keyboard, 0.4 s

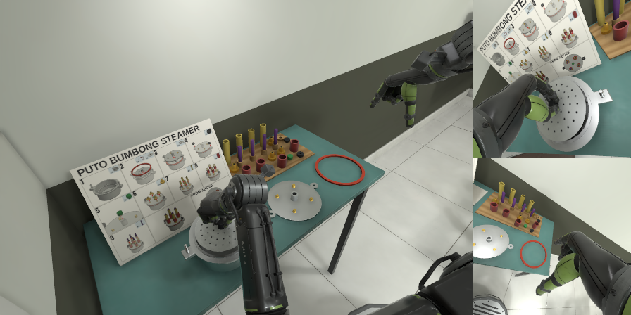R 389 321 569, 0 100 0, -34 0 94, 72, tips 15 -12 123, 16 105 124, 6 44 75, -10 40 67, -21 39 59. L -69 534 398, 0 100 -1, 77 0 -64, 6, tips 15 -37 124, 24 -53 124, 6 -62 125, -10 -43 55, -22 -42 51. Base. Camera 1470, -4 62 78, 100 6 0

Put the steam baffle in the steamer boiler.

R> x1 L> a1 f11 w1 x6 thumb 0 1 0 index 0 -2 0
